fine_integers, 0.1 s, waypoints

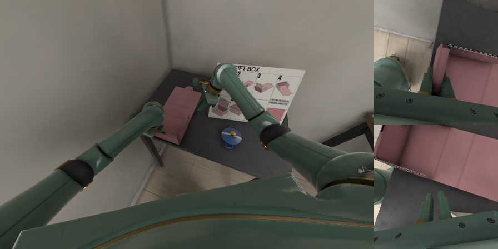R 521 -159 984, 9 37 -93, 100 -2 8, 12. L 470 93 904, 25 19 -95, 84 -54 11, 13. Base. Camera 107 -14 1461, 56 -11 -82, -19 -98 0
52105,-15859,98373,-20568,-20393,-4846,1156,47010,9302,90399,-26725,-14917,-4840,1319,0,0,0

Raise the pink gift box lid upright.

52461,-16130,98373,-22162,-18958,-5268,1156,47594,9700,90399,-27142,-14585,-5000,956,9,10,4
